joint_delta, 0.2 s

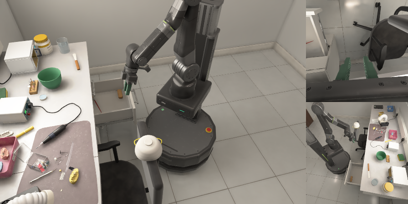R joints 29 12 117 9 33 6, 345 -210 809, 31 -8 -95, 64 76 15, 29. Torso joints 280. Camera 1064 375 1689, -60 -35 -72, -51 86 1

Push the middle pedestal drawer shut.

R610537522621435279496
